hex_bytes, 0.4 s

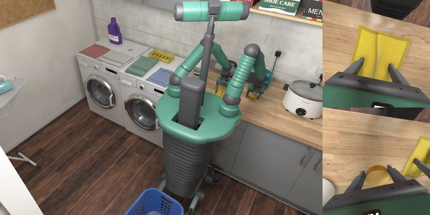R 721 1211 1527, 9 93 36, -97 0 25, 76. L 515 1281 1654, 0 100 0, -84 0 54, 84. Base. Camera 2205, 1 66 75, 100 -1 0

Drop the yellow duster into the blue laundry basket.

8008008008008008006667FE8068057FB7F980163E800800800
